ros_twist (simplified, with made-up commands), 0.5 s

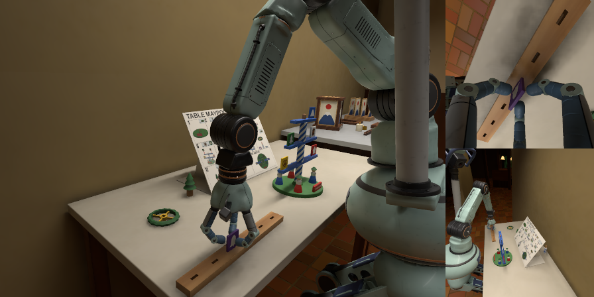R 172 419 32, -1 0 -100, 100 5 -1, 27, tips 0 -22 132, 18 10 132, -18 10 132. Base. Camera -170 825 393, 65 -71 -26, -73 -68 2

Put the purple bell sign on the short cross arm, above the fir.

twist: {linear: {x: 0.000, y: 0.000, z: -0.001}, angular: {x: 0.00, y: 0.00, z: 0.00}}
gripper: {position: 0.017}
thumb: {thumb_x: 0.000, thumb_y: 0.010, thumb_z: 0.001}
index: {index_x: -0.008, index_y: -0.005, index_z: 0.002}
middle: {middle_x: 0.009, middle_y: -0.005, middle_z: 0.002}
cmd_vel: {linear: {x: 0.000, y: 0.000}, angular: {z: 0.000}}
